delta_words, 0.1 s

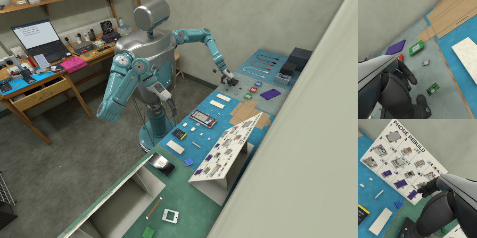R -79 547 580, 0 100 0, 77 0 -63, 96, tips 15 -12 123, 21 106 124, 4 106 125. L 371 802 1113, -2 100 0, -92 -2 39, 15, tips 17 -26 106, 17 -68 108, 6 -43 74. Base. Camera 846, -2 73 68, 100 2 0

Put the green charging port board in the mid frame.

R right 0 L right 7 down 22 away 5 ccw 1 open 1t500501499i500500500m500500500 B500500500
